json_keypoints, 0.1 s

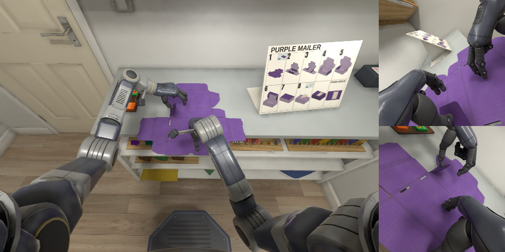R 461 -22 819, -4 -1 -100, 99 16 -4, 96, tips 15 -12 123, 24 105 124, 6 107 125, -10 41 66, -21 39 59. L 615 55 857, 6 -34 -94, -16 92 -35, 47, tips 14 -16 124, 24 -77 125, 6 -78 125, -10 -40 66, -22 -39 60. Base. Head 0 55. Camera 105 1 1415, 57 0 -82, 0 -100 0
{"right": {"points": [466.0, -20.8, 939.3, 404.0, -31.4, 821.8, 518.4, -12.5, 817.0], "thumb": [15.1, -12.4, 123.0], "index": [24.0, 105.4, 124.0], "middle": [6.0, 106.9, 125.0], "ring": [-9.7, 40.5, 66.4], "little": [-21.5, 38.9, 59.5]}, "left": {"points": [608.3, 96.6, 969.6, 610.2, 86.5, 845.4, 620.6, 24.5, 868.8], "thumb": [14.4, -15.6, 124.5], "index": [23.8, -77.2, 125.4], "middle": [6.1, -78.2, 125.3], "ring": [-10.0, -40.1, 65.6], "little": [-21.8, -39.2, 60.0]}, "base": [0.0, 0.0, 0.000], "head": [0.001, 0.962]}

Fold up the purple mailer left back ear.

{"right": {"points": [466.4, -21.1, 935.8, 403.3, -31.9, 818.9, 517.6, -12.9, 813.1], "thumb": [14.9, -11.9, 123.1], "index": [24.1, 106.0, 124.1], "middle": [6.3, 106.2, 125.6], "ring": [-9.7, 40.7, 66.5], "little": [-20.6, 39.1, 59.1]}, "left": {"points": [608.9, 75.2, 953.0, 610.4, 65.5, 829.0, 618.5, 4.1, 851.4], "thumb": [14.9, -16.9, 124.4], "index": [23.7, -77.5, 125.4], "middle": [5.8, -78.0, 125.3], "ring": [-10.1, -40.2, 65.5], "little": [-21.5, -39.2, 60.1]}}
